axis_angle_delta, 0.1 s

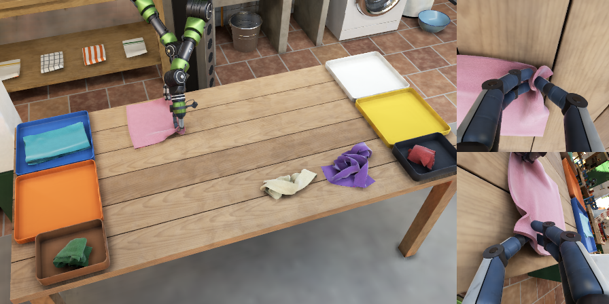R 411 152 36, 88 2 -47, 42 -48 77, 0, tips 0 -8 147, 12 5 147, -12 6 148. L 564 283 25, 6 -7 -100, 75 66 0, 1, tips 0 9 144, 12 -8 147, -12 -10 146. Base. Camera 1753 1037 1393, -62 -26 -74, -39 92 0

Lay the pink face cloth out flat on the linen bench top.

right position: -1.0 2.1 -0.2; rotation: 0.59 0.77 0.24 0.1; thumb: 0.0 1.2 -0.6; index: 0.0 -0.8 -0.3; middle: 0.0 -1.0 -0.4
left position: -1.0 2.2 -0.3; rotation: 0.81 0.58 -0.11 2.5; gripper: 0.0; thumb: 0.0 -0.6 -0.2; index: 0.0 0.8 -0.3; middle: 0.0 0.3 -0.1
base: 0.0 0.0 0.0
